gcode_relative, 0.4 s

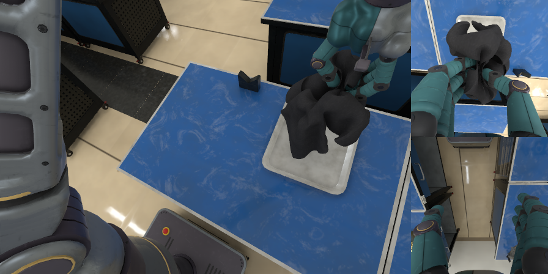R 713 116 348, 0 0 -100, 0 100 0, 202, tips 0 -119 232, 37 116 235, 0 116 235, -37 116 235. L 373 820 346, 0 0 -100, -100 -7 0, 13, tips 0 20 229, 37 -18 232, 0 -21 233, -37 -24 234. Camera 338 351 867, -39 30 -87, 85 48 -22

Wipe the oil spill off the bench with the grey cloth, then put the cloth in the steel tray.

T2 G91 G1 X-0.5 Y-0.9 Z0.8 A0.0 B0.0 C0.0 S0.4
